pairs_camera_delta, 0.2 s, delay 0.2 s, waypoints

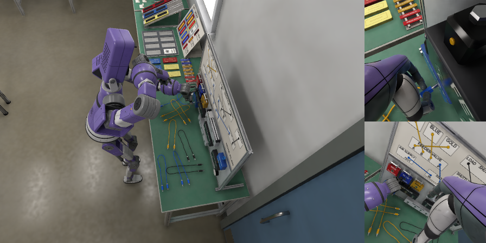R -122 -218 1379, -8 52 85, 98 -12 17, 72, tips 15 -12 123, 15 106 124, 6 44 74, -10 40 66. L 71 -141 1873, 27 77 58, 17 56 -81, 1, tips 20 -34 107, 19 -55 108, 7 -45 63, -10 -43 55. Base. Camera 1576, 8 -52 -85

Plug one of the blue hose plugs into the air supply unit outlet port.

R: position x=+0 y=+0 z=+0 grip=-1 thumb thumb_x=+0 thumb_y=+0 thumb_z=+0 index index_x=+0 index_y=+0 index_z=+0 middle middle_x=+0 middle_y=+0 middle_z=+0 ring ring_x=+0 ring_y=+0 ring_z=+0 | L: position x=+2 y=+0 z=+1 rotation rx=+0.5 ry=+0.1 rz=-0.4 grip=-1 thumb thumb_x=+2 thumb_y=-13 thumb_z=-7 index index_x=+2 index_y=+9 index_z=-5 middle middle_x=+0 middle_y=+0 middle_z=+1 ring ring_x=+0 ring_y=+0 ring_z=+0 | base forward=+0 left=+0 turn_left=+0.0
